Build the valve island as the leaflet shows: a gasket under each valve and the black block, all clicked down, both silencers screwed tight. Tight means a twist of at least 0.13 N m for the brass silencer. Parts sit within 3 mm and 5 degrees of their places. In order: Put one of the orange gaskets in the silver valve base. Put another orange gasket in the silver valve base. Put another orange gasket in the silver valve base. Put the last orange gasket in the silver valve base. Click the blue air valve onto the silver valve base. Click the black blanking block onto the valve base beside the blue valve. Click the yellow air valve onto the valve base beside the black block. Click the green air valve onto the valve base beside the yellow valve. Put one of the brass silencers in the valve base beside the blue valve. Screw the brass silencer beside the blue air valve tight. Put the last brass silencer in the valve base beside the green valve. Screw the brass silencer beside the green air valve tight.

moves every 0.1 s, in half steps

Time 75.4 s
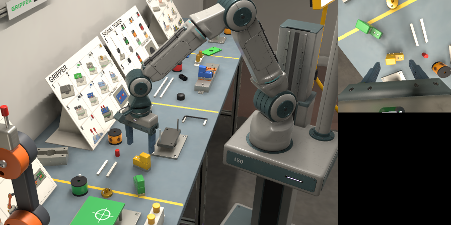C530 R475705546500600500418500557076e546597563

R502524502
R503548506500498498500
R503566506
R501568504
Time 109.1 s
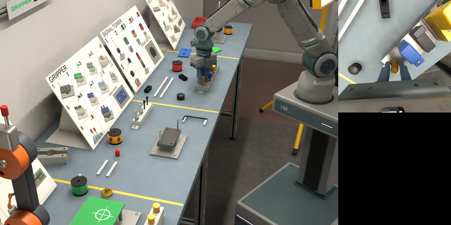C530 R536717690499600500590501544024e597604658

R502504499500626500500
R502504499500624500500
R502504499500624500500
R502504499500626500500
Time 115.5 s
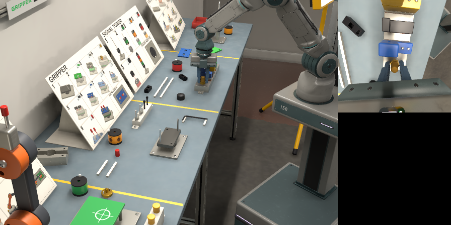C530 R536717689499600500599501489024e595606651

R502500499500624500500
R502500499500624500500
R502500499500624500500
R502500499500622500500
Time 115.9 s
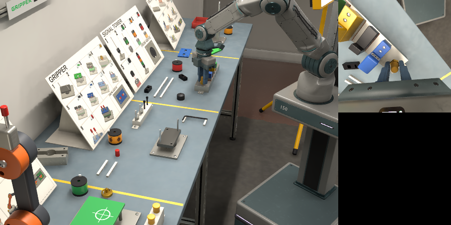C530 R536717689499600500546501411024e593610642

R502500499500622500500
R502500499499622498500
R502500499499616498500
R502500499500576500500
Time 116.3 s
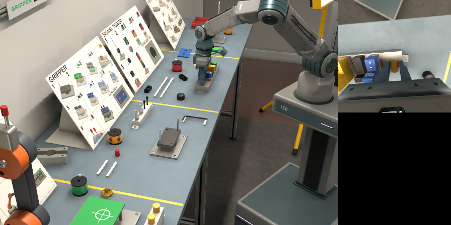C530 R535717689500600501463501407024e590617634

R502500499500530500500
hold
hold
R502500499499500498515
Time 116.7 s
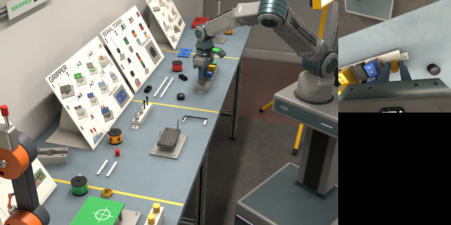C530 R535717689500600501451501413024e589618632

R502500499499500498509
hold
hold
hold
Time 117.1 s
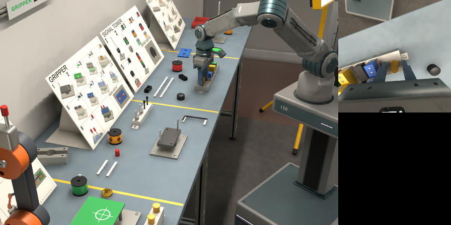C530 R535717689501600500451501413039e589618632

hold
hold
hold
R500500500500474500500
R502500499500430500500
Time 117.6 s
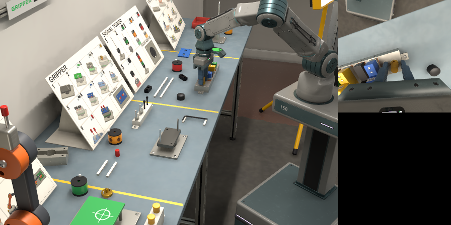C530 R535717689501600500456501410033e589618633

R502500499500396500500
R500500500501384502500
R498500501501382502500
R500498500500382500500
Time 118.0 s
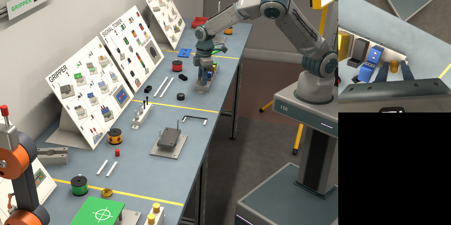C530 R536717689499600501532501405033e592611641

R500498500500382500500
R500500500500382500500
R500500500500382500500
R500500500499382498500
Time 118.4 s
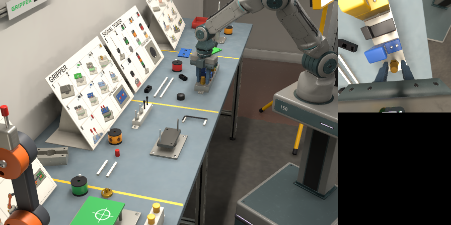C530 R536717689499600501587501451033e595607650

R500500500500382500500
R500500500500382500500
R500498500500382500500
R500498500500382500500
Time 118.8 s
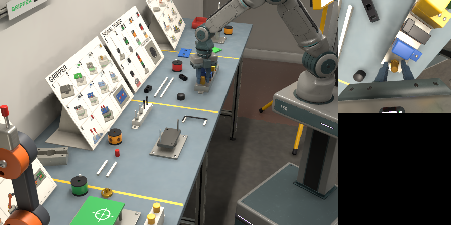C530 R536717690499600500591501542033e597604658

R500500500500384500500
R500500500500384500500
R500500500499382498500
R501500502500382500500
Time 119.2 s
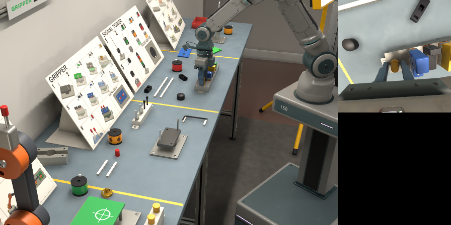C530 R536717690500600499530501595033e599602665

R501500502500382500500
R502498499500382500500
R500500500500382500500
R500500500500382500500
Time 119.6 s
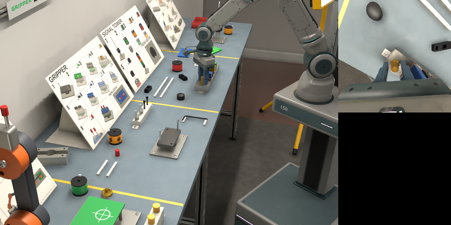C530 R536717691500600499449501586033e600601672

R500500500500382500500
R500500500500382500500
R500500500500382500500
R500500500500382500500
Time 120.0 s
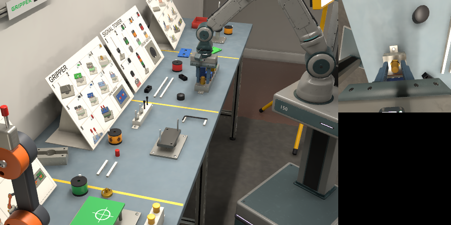C530 R535717690501600500402501519033e602601678

R500500500500382500500
R500500500500384500500
R500500500500384500500
R500500500498382501500
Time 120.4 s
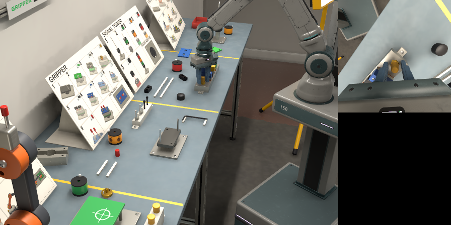C530 R535717690501600501420501440033e603601684

R500500500498406501467
R500500500500452500500
hold
hold
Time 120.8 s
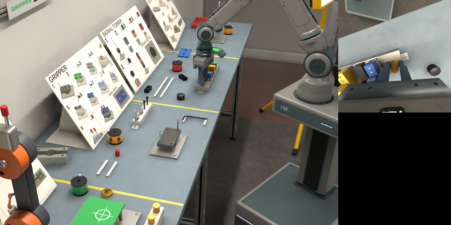C530 R535717689500600501452501413024e603602688

R500500500500526500500
R500500500500570500500
R500500500500604500500
R500500500500616500500
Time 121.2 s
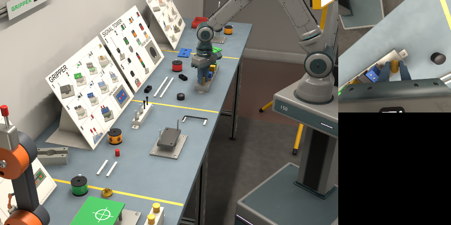C530 R535717689500600500420500440024e603601685

R500500500500618500500
R500500500500618500500
R502500499500618500500
R502500499500618500500
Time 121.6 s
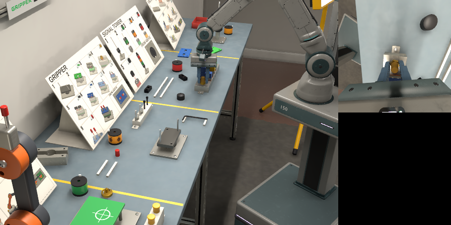C530 R535717690500600500402500519024e602601678

R502500499499618498500
R502500499499618498500
R502500499500618500500
R502500499499618498500
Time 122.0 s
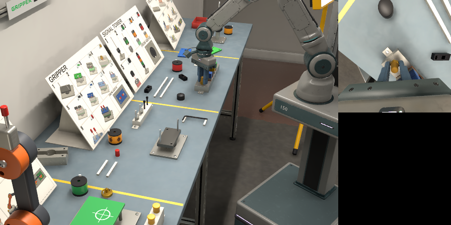C530 R535717691500600499448501586024e600601672

R502500499499618498500
R502500499499618498500e490506460
R502500499500618500500
R502500499500618500500
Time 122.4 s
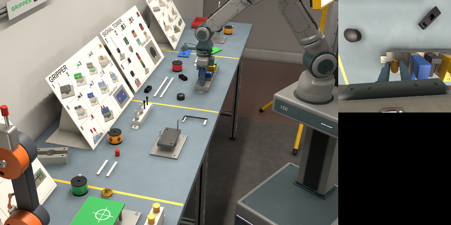C530 R536717691499600499529501596024e599602664

R502500499499618498500
R502500499499618498500
R502500499500618500500
R502500499500618500500
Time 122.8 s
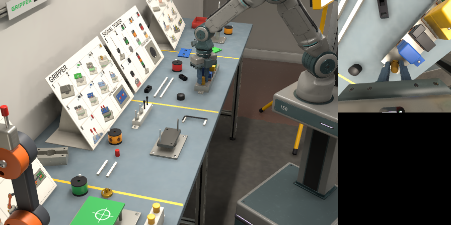C530 R536717690499600500591501542024e597604657

R502500499500618500500
R501500497500618500500
R501500497500618500500
R501500497500618500500
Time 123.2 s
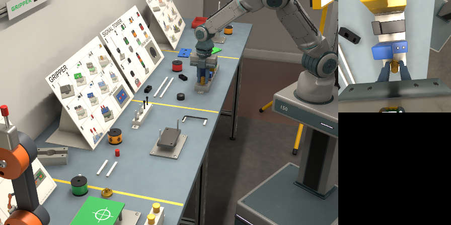C530 R536717689499600500592501461024e595607649

R501500497500618500500
R501500497500618500500
R501500497500616500500
R499500498500616500500
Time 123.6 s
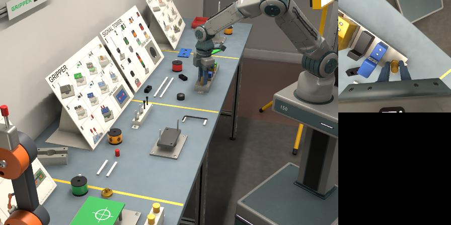C530 R536717689500600501533501406024e592612641

R500500500500618500500
R500500500500618500500
R500500500500594500500
R500500500500548500500
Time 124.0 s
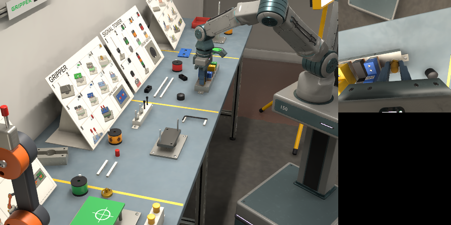C530 R535717689500600501457501410024e589618633

R500500500500514500500
hold
hold
R500500500500500500514
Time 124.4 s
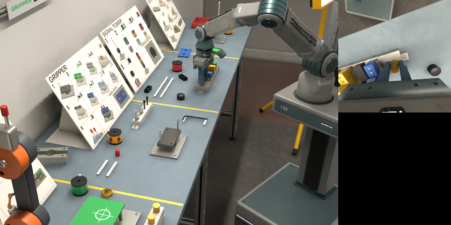C530 R535717689500600501451501413024e589618632

R500500500500500500509
hold
hold
R500500500500474500500
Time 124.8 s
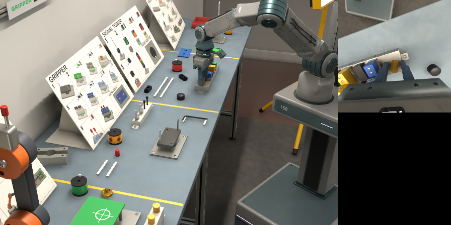C530 R535717689500600501451501413033e589618632

R500500500500428500500
R500500500500392500500
R500498500500378500500
R500498500500376500500
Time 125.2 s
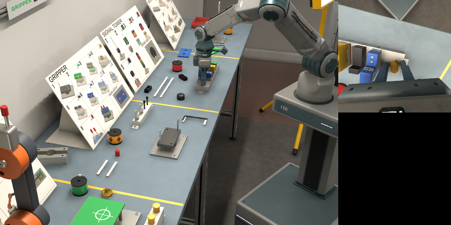C530 R535717689500600501514501401033e591613639

R500498500500376500500
R500500500498378501500
R502500499500378500500
R501500502500378500500
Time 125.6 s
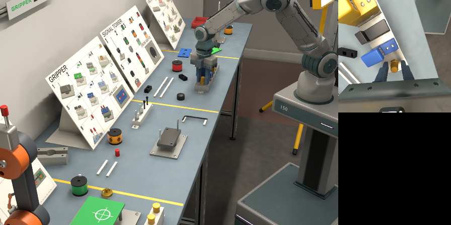C530 R536717689499600500585501447033e594607648

R500500500500376500500
R500500500500378500500
R500498500500378500500
R500498500500378500500
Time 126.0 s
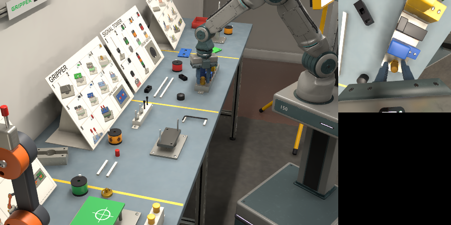C530 R537717690499600500595501531033e597604657

R500500500500376500500
R500500500500378500500
R500500500500378500500
R500500500500378500500
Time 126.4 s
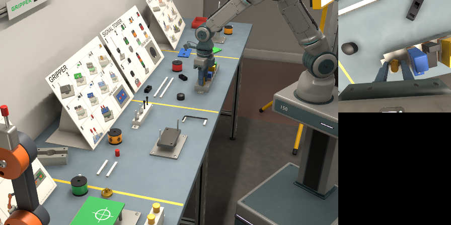C530 R536717690499600499538501593033e599602664

R500500500500376500500
R500500500500378500500
R500500500500378500500
R500500500500378500500
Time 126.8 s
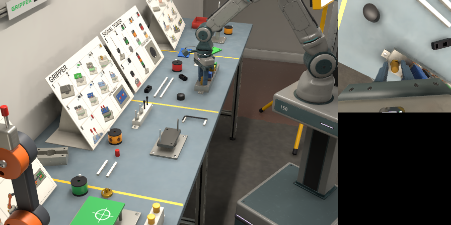C530 R535717690500600499453501588033e600601671

R500500500500376500500
R500500500500378500500
R500500500500378500500
R502500499500404500467
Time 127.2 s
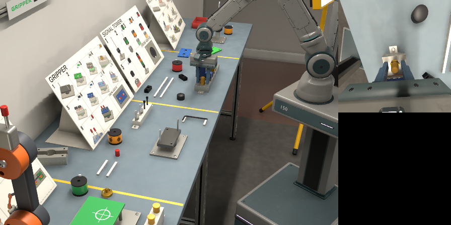C530 R535717690501600500402501521033e601601678

R502500499500450500500
R502500499
R502500499500498500500
R502500499500524500500
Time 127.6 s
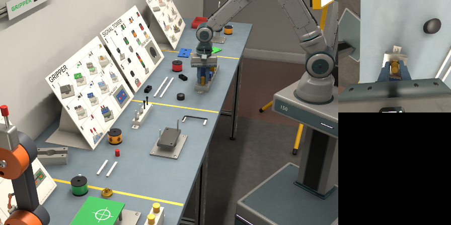C530 R535717690501600500400501498024e602601680

R502500499500568500500
R503500501500602500500
R503500501500614500500
R503500501500616500500
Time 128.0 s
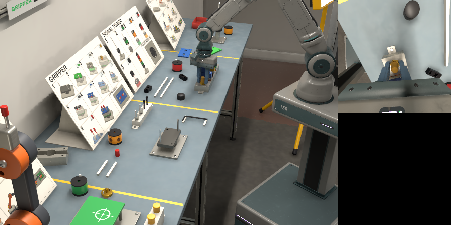C530 R535717690500600499416501555024e601601675

R503500501500616500500
R504500500499614498500
R504500500499614498500e490504460
R503500501499616498500
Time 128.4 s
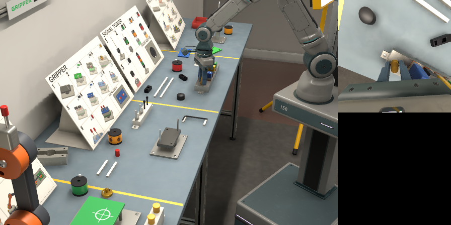C530 R536717691500600499481501598024e600601669

R502500499499616498500
R502500499499616498500
R504500498499616498500
R502500499500616500500
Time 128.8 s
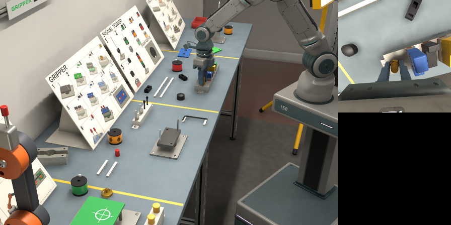C530 R536717690499600499558501581024e598603662

R502500499500616500500
R501500497500616500500
R501500497500614500500
R501500497500614500500
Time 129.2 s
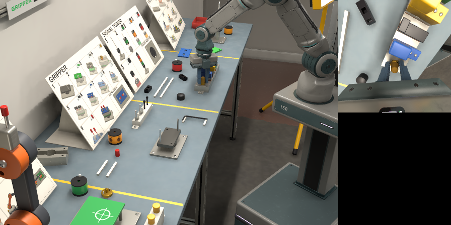C530 R536717690499600500599501514024e596605654

R501500497500614500500
R501500497500614500500
R501500497498614501500
R501500497500604500500
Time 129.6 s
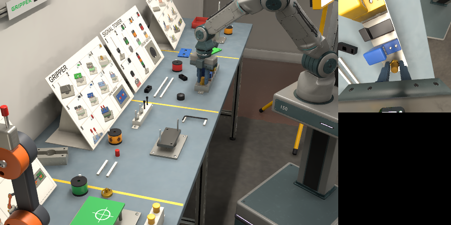C530 R536717689499600500579501438024e594608646

R501500497500584500500
R501500497500568500500
R502500499500564500500
R502500499500564500500
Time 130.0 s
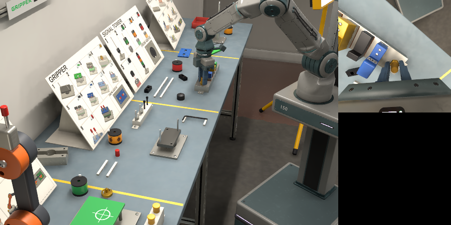C530 R536718689499600501536501407024e592612641

R501500497500564500500
R501500497500562500500
R501500497500562500500
R501500497498564501500
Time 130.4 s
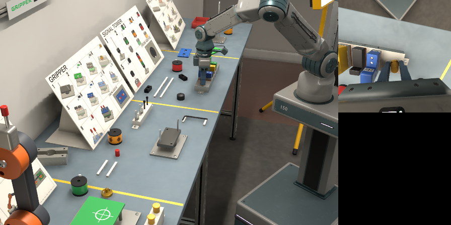C530 R535717689500600501493501400024e591615636

R501500497498564501500
R499500498499550498500
R500500500499526498500
R500500500500508500500
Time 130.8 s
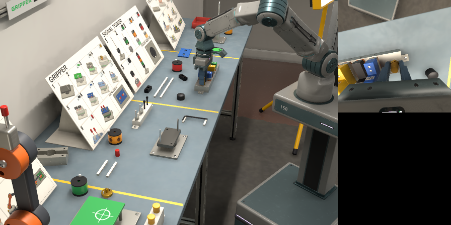C530 R535717689501600501461501408024e589618633

hold
hold
R500500500500500500515
R500500500500500500510
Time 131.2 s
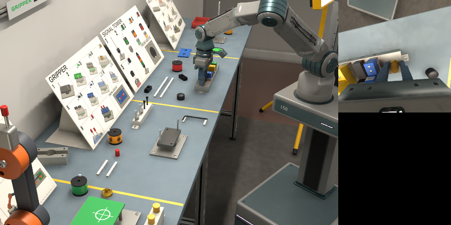C530 R535717689500600501461501408039e589618633

hold
R500500500
R500494500
R500480500
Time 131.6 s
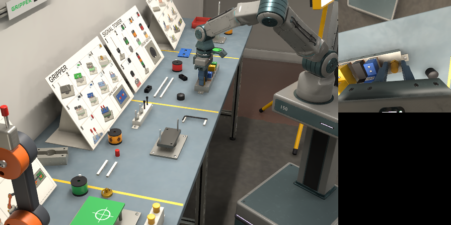C530 R535717689500600501461501408034e590617633

R500468500
R503460501
R502448504500482500500
R500430509500446500500
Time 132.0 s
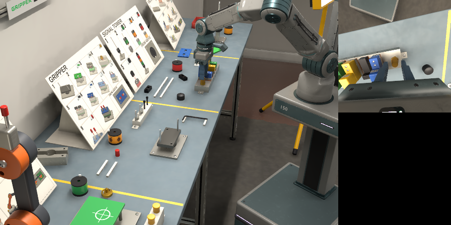C530 R535709689500600501464501407034e593614634

R498426523500416500500
R499438545500400500500
R503462567499394498500
R507484590500392500500
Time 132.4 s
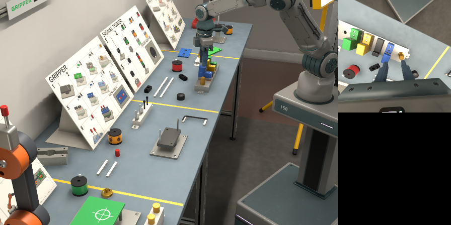C530 R536697697500600501529501404034e598605645

R506500603500392500500
R507510609500394500500
R505514610500396500504
R504514613500396500500
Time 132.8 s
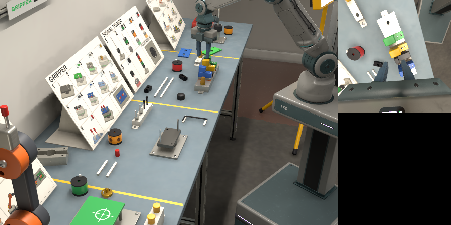C530 R538698719500600500587500450038e595605663

R504514613500394500497
R505514615501394502500
R505514615501394502500
R502514614500396500500
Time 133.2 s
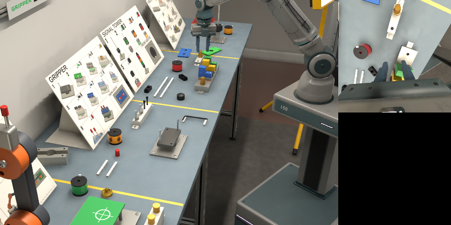C530 R539701743499600500597501523035e592609682

R501514612500396500500
R501512610500396500500
R502512603501398502500
R502516590501406502500
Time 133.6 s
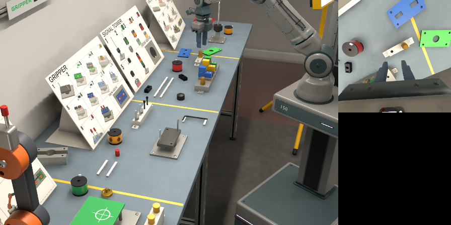C530 R539703766500600499557501582035e590617701

R503520567501430502500
R502526541500464500500
R500522520
R501514506
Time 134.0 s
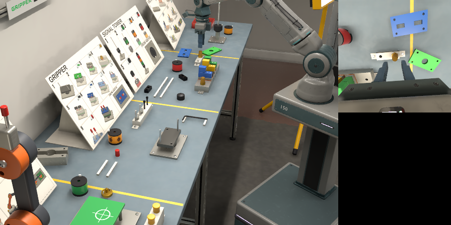C530 R539708776500600498528501596035e590623710

hold
hold
hold
R497518499
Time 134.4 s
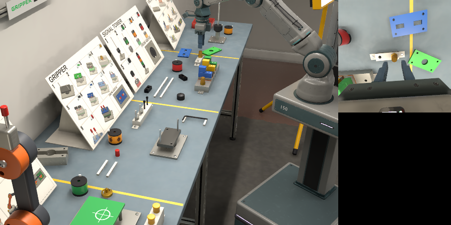C530 R539709777500600499528501596035e590623710

R497536499
R497552499e483520501
R500554500
R499546498
